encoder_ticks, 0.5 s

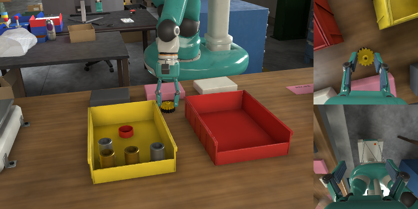R joints -45 39 69 -14 87 47, 431 82 266, 0 0 -100, 0 -100 0, 96. L joints 62 12 115 -27 23 29, 244 605 31, 8 23 -97, 94 -34 0, 43. Torso joints 530. Camera 451 1553 484, -16 -89 -43, -98 19 -3
1540,2490,2831,1887,3036,2586,96,2756,2186,3356,1736,2313,2383,43,530

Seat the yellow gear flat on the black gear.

1540,2490,2831,1887,3036,2586,96,2758,2187,3356,1735,2312,2382,66,530
